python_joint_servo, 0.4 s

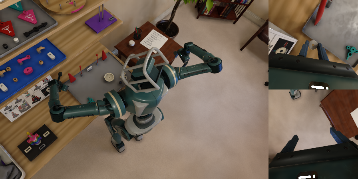R joints 44 137 -68 126 111 -62 90, 169 -518 226, 0 0 -100, 99 -17 0, 110. L joints 98 73 -123 91 -68 47 -49, 475 393 94, 24 -33 -91, -81 -59 -1, 31. Torso joints 372. Base. Camera -331 508 1553, 31 -36 -88, -54 -83 15
right.servo_j([0.760, 2.395, -1.182, 2.198, 1.939, -1.080, 1.571])
right.gripper.move(0.110)
left.servo_j([1.712, 1.270, -2.146, 1.583, -1.192, 0.816, -0.848])
left.gripper.move(0.031)
torso.move(0.372)
base.move(0.000, 0.000, 0.000)

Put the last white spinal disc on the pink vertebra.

left.servo_j([1.868, 1.671, -2.074, 1.803, -1.447, 0.998, -0.504])
left.gripper.move(0.000)
